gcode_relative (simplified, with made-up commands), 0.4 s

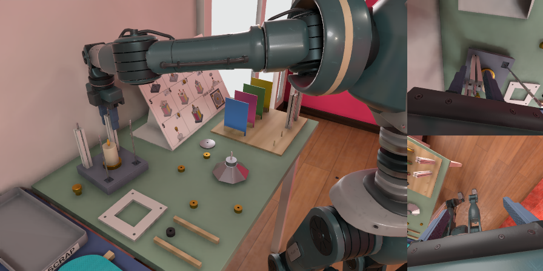R 357 -215 383, 0 0 -100, 0 -100 0, 110. L 381 652 123, 0 0 -100, -74 -68 0, 36. Base. Camera -458 493 614, 82 -12 -55, -15 -99 0

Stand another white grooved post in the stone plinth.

T2 G91 G1 X0.2 Y-0.1 Z12.7
